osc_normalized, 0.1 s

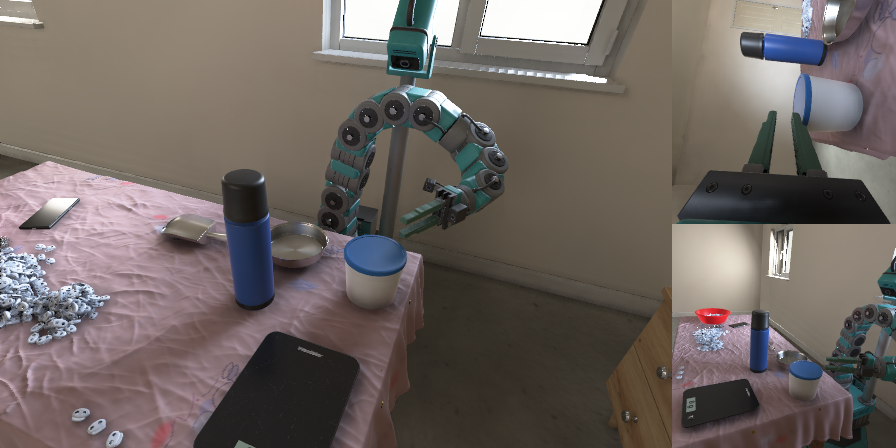R 401 269 137, 84 -55 -5, -5 3 -100, 21. Camera 1028 342 526, -80 -28 -54, -35 93 4

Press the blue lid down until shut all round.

[0.057, -0.042, 0.000, 0.065, 0.089, -0.002, 1.00]
